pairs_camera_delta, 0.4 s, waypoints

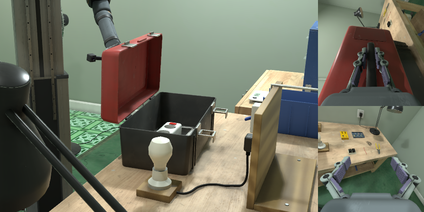R -404 -63 973, 54 61 -58, -70 -6 -71, 106. L -132 -105 1363, 10 37 -92, -19 92 34, 22. Camera 541, 2 -96 -30

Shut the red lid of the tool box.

R: position x=+1 y=+0 z=+0 rotation rx=+0.0 ry=+0.0 rz=+0.1 grip=+1 | L: position x=+43 y=-12 z=-17 rotation rx=+6.1 ry=-6.1 rz=+18.1 grip=-21
